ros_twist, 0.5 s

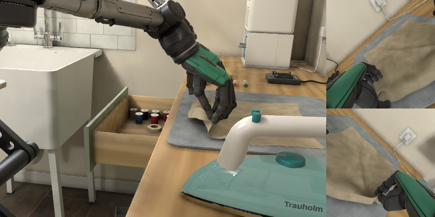R 607 19 226, 1 0 -100, 100 9 1, 0, tips 11 49 121, 23 55 127, 5 62 124, -13 55 123, -28 54 109. L 588 244 218, 1 0 -100, -100 -1 -1, 57, tips 14 -11 124, 21 -83 125, 4 -83 125, -13 -83 121, -28 -86 109. Camera 607 -720 471, -13 94 -31, 99 15 3

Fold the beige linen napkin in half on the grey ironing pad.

right_twist: {linear: {x: 0.000, y: 0.000, z: 0.000}, angular: {x: 0.00, y: 0.00, z: 0.00}}
right_gripper: {position: 0.000}
right_thumb: {thumb_x: 0.000, thumb_y: 0.000, thumb_z: 0.000}
right_index: {index_x: 0.000, index_y: 0.000, index_z: 0.000}
right_middle: {middle_x: 0.000, middle_y: 0.000, middle_z: 0.000}
right_ring: {ring_x: 0.000, ring_y: 0.000, ring_z: 0.000}
right_little: {little_x: 0.000, little_y: 0.000, little_z: 0.000}
left_twist: {linear: {x: -0.001, y: -0.003, z: -0.012}, angular: {x: 0.00, y: 0.00, z: -0.01}}
left_gripper: {position: 0.057}
left_thumb: {thumb_x: 0.000, thumb_y: 0.000, thumb_z: 0.000}
left_index: {index_x: 0.000, index_y: 0.000, index_z: 0.000}
left_middle: {middle_x: 0.000, middle_y: 0.000, middle_z: 0.000}
left_ring: {ring_x: 0.000, ring_y: 0.000, ring_z: 0.000}
left_little: {little_x: 0.000, little_y: 0.000, little_z: 0.000}
